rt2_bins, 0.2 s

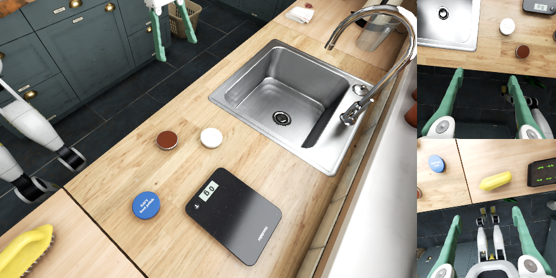R 510 -50 1164, 0 0 -100, 0 -100 0, 124. L 489 517 1114, 25 -1 -97, -6 -100 0, 112. Camera 896 118 1500, -29 45 -84, 78 62 6

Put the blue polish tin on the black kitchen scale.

0 128 128 128 128 128 128 0 140 119 120 127 102 124 31
